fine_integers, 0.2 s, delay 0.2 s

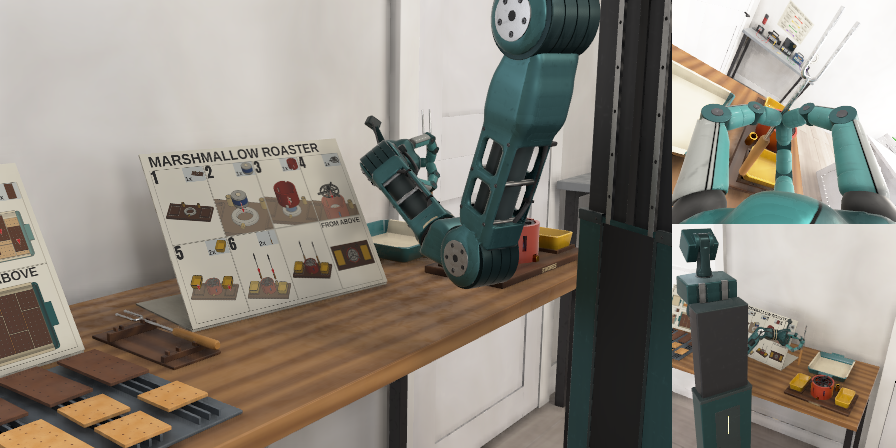R -3 -512 220, -87 -49 -6, -49 86 11, 2, tips 0 -12 136, 6 4 136, -7 4 136. Base. Camera 637 897 408, -29 -94 -20, -95 30 0
-255,-51154,22029,5009,-15660,3076,184,0,-1227,13589,621,359,13621,-711,410,13579,0,0,0

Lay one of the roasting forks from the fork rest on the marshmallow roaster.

-8744,-53682,21509,3417,-15494,3181,0,0,-931,13391,193,100,13285,-414,241,13327,24,0,1
